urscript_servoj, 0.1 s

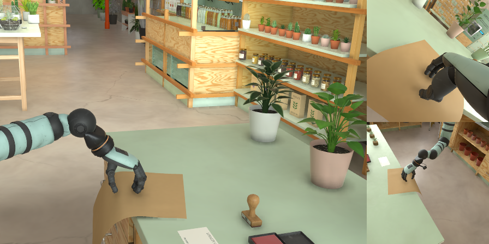R joints -37 2 98 46 -60 -13, 437 184 914, 2 0 -100, 100 3 2, 41, tips 15 19 124, 23 74 125, 5 75 125, -13 76 122, -34 76 110. Torso joints 428. Base. Camera 236 -981 1482, 29 91 -30, 96 -29 4
servoj([-0.6389, 0.0421, 1.7175, 0.8007, -1.0467, -0.2252])
rq_move(147)
set_thumb([0.015, 0.019, 0.124])
set_index([0.023, 0.074, 0.125])
set_middle([0.005, 0.075, 0.125])
set_ring([-0.013, 0.076, 0.122])
set_little([-0.034, 0.076, 0.110])
set_torso([0.428])
set_base([0.000, 0.000, 0.0000])

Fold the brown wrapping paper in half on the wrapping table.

servoj([-0.6372, 0.0400, 1.7142, 0.7966, -1.0534, -0.2217])
rq_move(148)
set_thumb([0.015, 0.018, 0.124])
set_middle([0.005, 0.074, 0.126])
set_ring([-0.014, 0.076, 0.122])
